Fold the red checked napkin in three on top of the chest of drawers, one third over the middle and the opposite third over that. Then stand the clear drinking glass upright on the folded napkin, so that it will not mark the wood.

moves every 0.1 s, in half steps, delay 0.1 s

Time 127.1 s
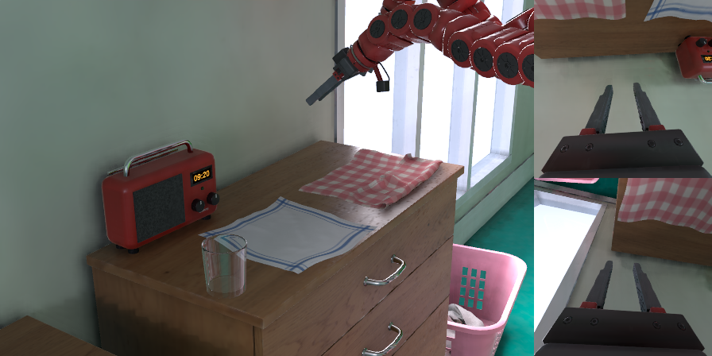C520 R562601733464592519451499413038e615561690 L523601663435566538449499414038e599561597

R496494502501500497497 L493488504
L502496499502500504500
hold
R504498498
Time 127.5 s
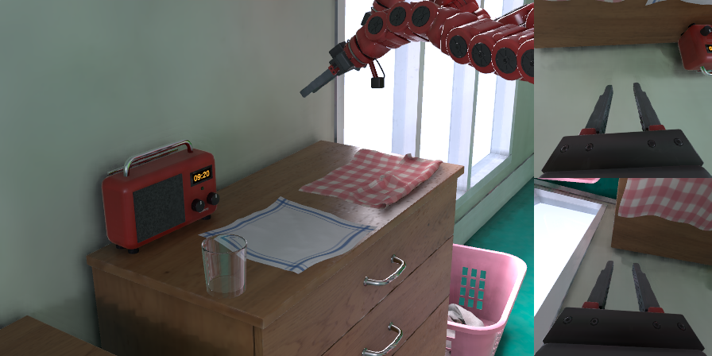C520 R560600734466592518452499412035e613560689 L521598664432562540449500414038e599561598

L503502496500500500500
hold
hold
hold
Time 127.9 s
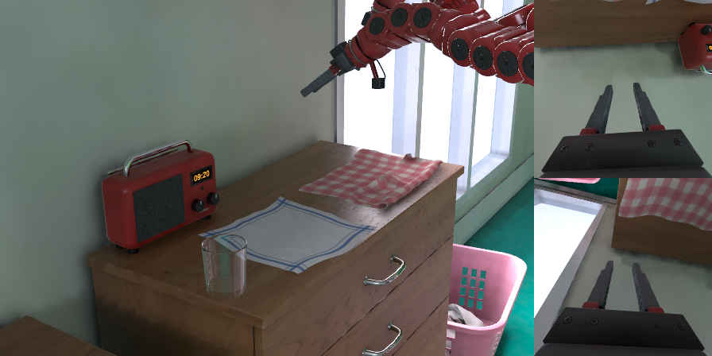C520 R560599734466592518451500413035e613560689 L521598664432562540449500414038e599561597

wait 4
R504500498
hold
hold
R504502498 L502502499
R503510496e494502494 L502510499e495500503
R503522496e494514494 L504522498e496514502
R503536496e494530497 L504536498e496530502
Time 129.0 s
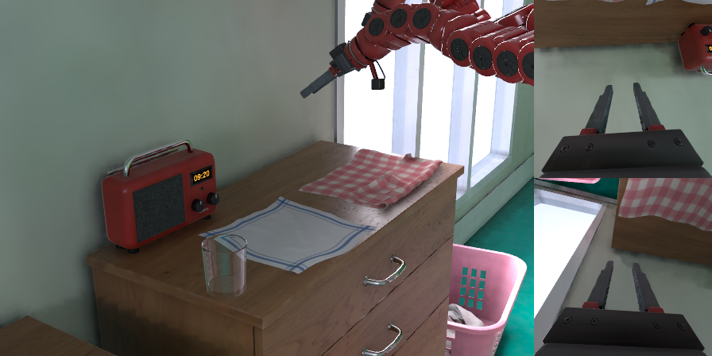C520 R560601734466592519452500413035e613561689 L521600664432562540449500414038e599563598

R504548498e496544500 L504548498e496540502
R504560498e496554500 L502560499e496548502
R504566498e497558499 L504566498e496552502
R501560497e496554497 L504560498e496550502
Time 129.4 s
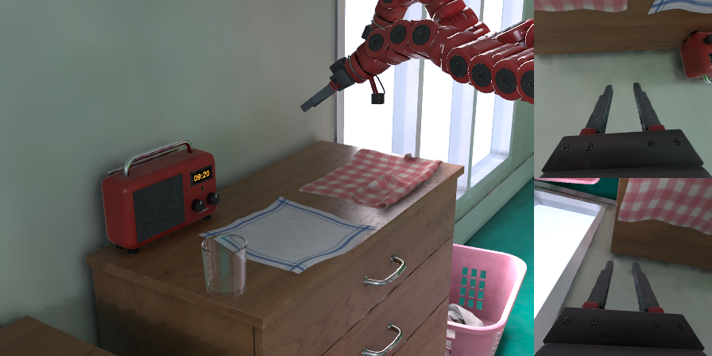C520 R560611734466592518452500413035e613571689 L521610664432562539449500414038e599572598

R501558497e495552498 L504556498e496548502
R504554498e496550500 L504552498e496546502
R504552498e496548500 L504550498e496542502
R504550498e496546500 L502548499e496542502
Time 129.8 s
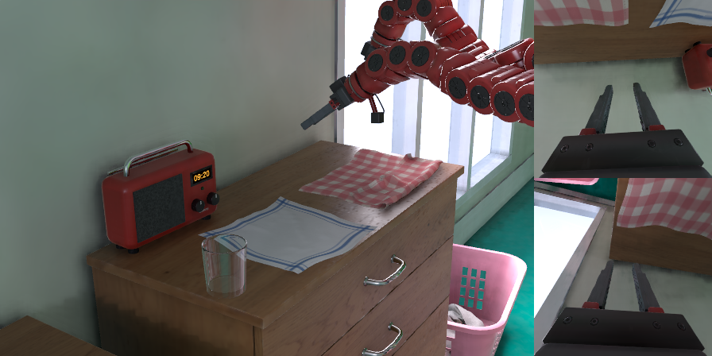C520 R560621734466592518452500413035e613581689 L521620664432562540449500414038e599582598

R502550499e495546498 L502550499e496542502
R504552498e495548498 L504552498e496544502
R502550499e496548500 L504552498e496544502
R503550496e496546500 L504550498e496542502
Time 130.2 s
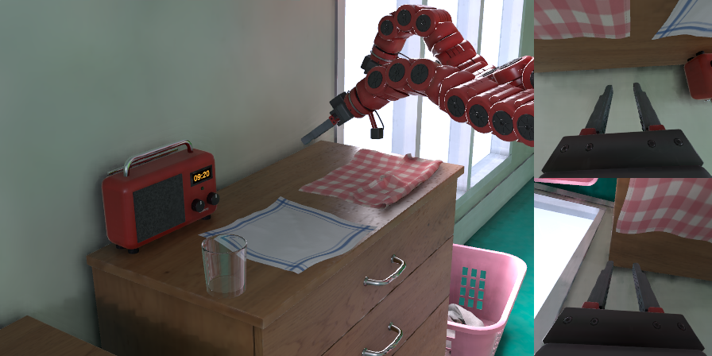C520 R560630734466592518452500413035e613590689 L521629664432562540449500414038e599591598

R503546496e496542500 L502546499e496538502
R504544498e495540498 L502544499e496536502
R502548499e494544501 L502546499e496540500
R502550499e494546501 L504550498e496544500
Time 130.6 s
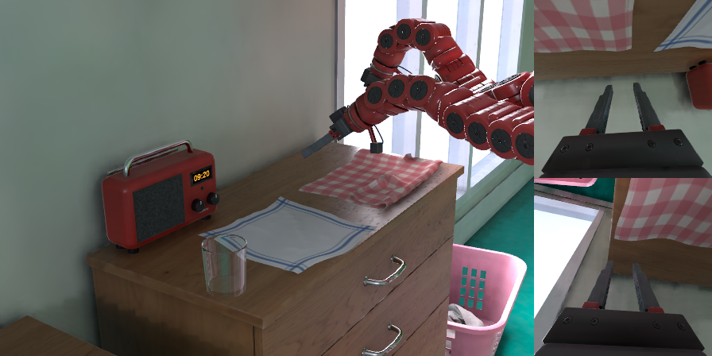C520 R560638734466592519452500413035e613598689 L521637664432562540449500414038e599599598

R501552497e496548500 L503552496e496544500
R504546498e496542500 L503546496e496540502
R504536498e496536500 L504538498e496532502
R504524498e493524499 L502524499e496522502
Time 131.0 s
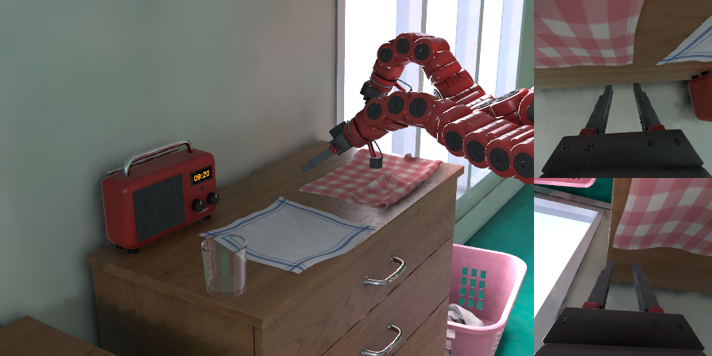C520 R560647734466592518452500413035e613607689 L521646664432562540449500414038e599608598

L502512499
hold
hold
hold
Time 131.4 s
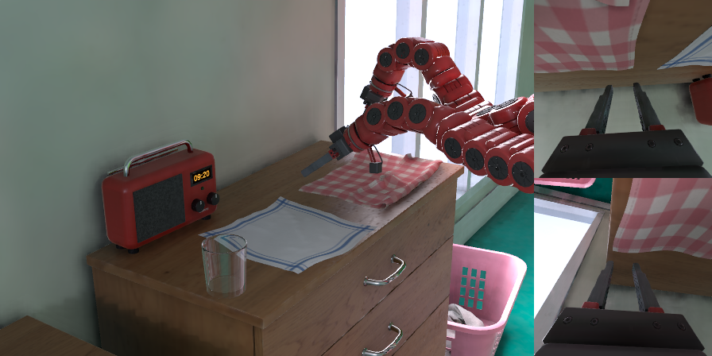C520 R560648734466592519451500413035e613608689 L521647664432562540449500414038e599610598

hold
R498512501494500489500 L494512506
R496524502489500479500e415462489 L485524510
R496536497484500470500e390448486 L482534512499500498500
R501542493485498467500e400446488 L486540508
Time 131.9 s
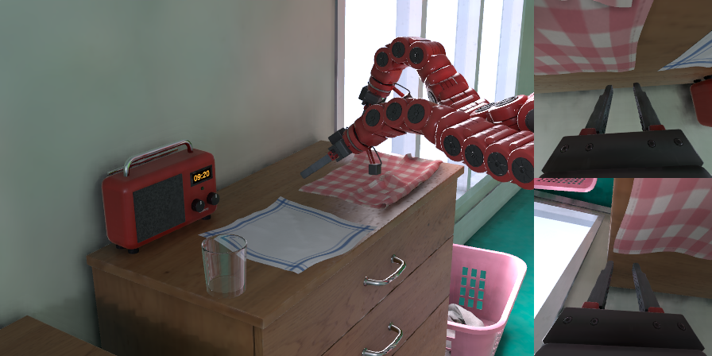C520 R559652735474596513451499413035e602604688 L519651666432562539449499414038e597607600

R504536491490498473500e428462493 L495536503
R506528494e457476491 L502528499
R505520497e478488489 L504520498
R505514497e485490490 L503514496
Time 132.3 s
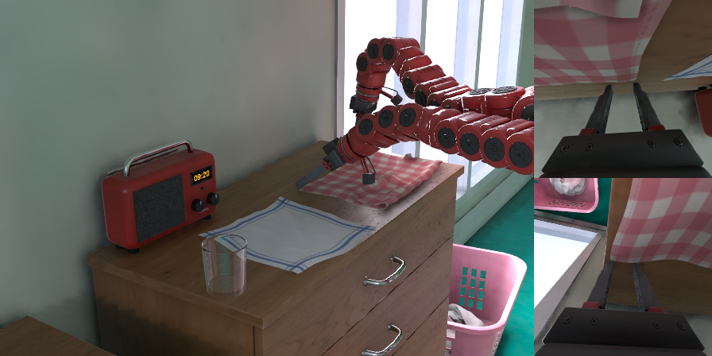C520 R559657734485599508452500412035e593599686 L518656666433563539449500414038e596607601

R503510496
L504508498500500500497
R504510500499500498500
hold
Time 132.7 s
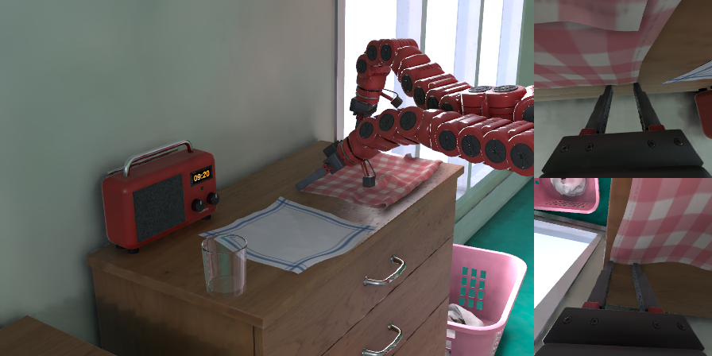C520 R559657734485599508452500412035e592598685 L518656666433562540449500414035e596608601

hold
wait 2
R501508497500500500490 L504508500499500498490
R499508494500500500490e492492493 L506508503499500498490
R498508492500500500490e489484488 L507508505497500499490
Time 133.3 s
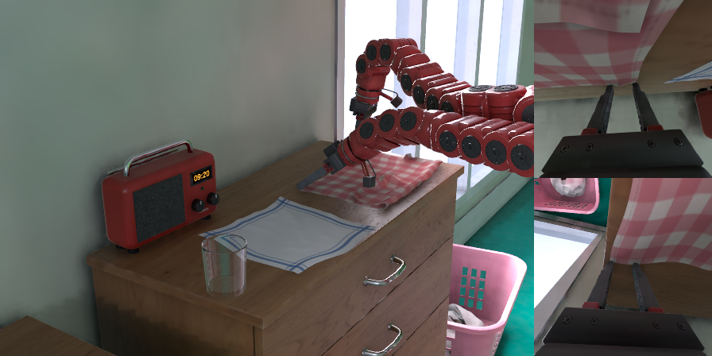C520 R559657734486599508452500412025e592598685 L518656667433562540449500414027e596608602

R497508490500500500490e486484487 L507508505497500499490
R496508488e488484486 L508508507499500498490
R498508488500502500492e488486486 L507508505499500498492
R498508488e489482488 L507508505e501484511
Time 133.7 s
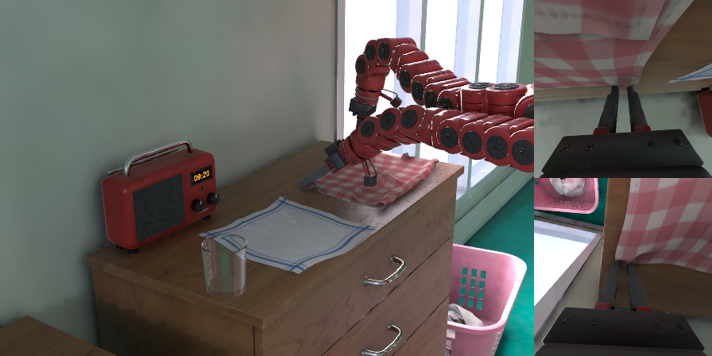C520 R559657732485599508452500412009e590595682 L519656668433562540449500414009e597607603

R497508490e488482490 L506508503497500499495e502486512
R497508490500500500495e490484490 L507508505
R497508490e489484492 L507510505499500498500e505482513
R501508493 Le503490505
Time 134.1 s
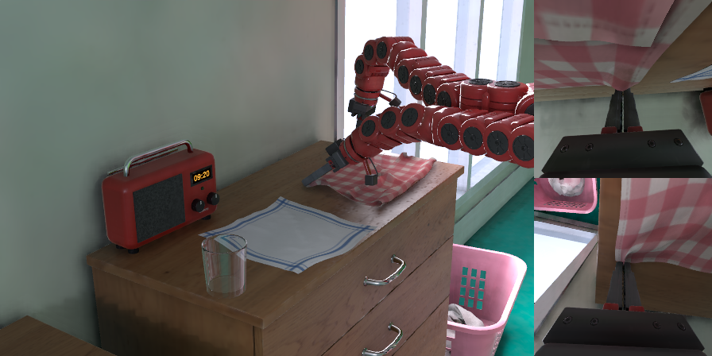C520 R558657731485599508452500412002e589592680 L519656670433562540449500414002e598604606

L506508499
hold
L505508497
hold
